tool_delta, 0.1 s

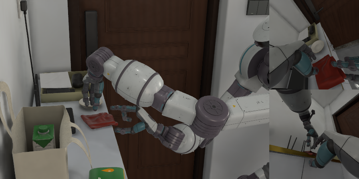R -64 722 1429, -98 17 -5, -18 -94 31, 43, tips 21 22 153, 22 117 156, 9 54 93. L -166 652 1448, -6 100 -4, 44 -1 -90, 34, tips 21 -31 153, 30 -85 155, 6 -85 154. Camera 1679, 1 37 93, 100 -1 0

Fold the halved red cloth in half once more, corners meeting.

R500500500500500500499t500500500i500501498m500500500 L500500500t500500500i500499500m500500500
